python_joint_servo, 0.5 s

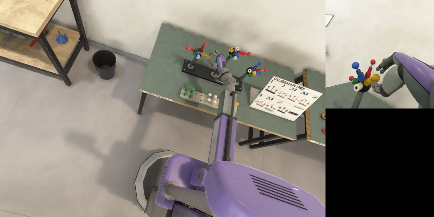R joints 0 81 158 101 -40 -88, 841 158 997, 51 63 -58, 61 21 76, 33, tips 15 23 122, 24 71 122, 7 71 122, -9 31 75, -18 32 66. Torso joints 629. Base. Camera -45 424 1960, 38 -7 -92, 31 -93 20
arm.servo_j([0.007, 1.408, 0.158, 1.757, -0.704, -1.532])
arm.gripper.move(0.033)
arm.move_thumb(0.015, 0.023, 0.122)
arm.move_index(0.024, 0.071, 0.122)
arm.move_middle(0.007, 0.071, 0.122)
arm.move_ring(-0.009, 0.031, 0.075)
arm.move_little(-0.018, 0.032, 0.066)
torso.move(0.629)
base.move(0.000, 0.000, 0.000)

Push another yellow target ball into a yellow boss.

arm.servo_j([0.037, 1.433, 0.140, 1.718, -0.731, -1.487])
arm.move_index(0.024, 0.072, 0.122)
arm.move_ring(-0.009, 0.032, 0.078)
arm.move_little(-0.018, 0.033, 0.071)
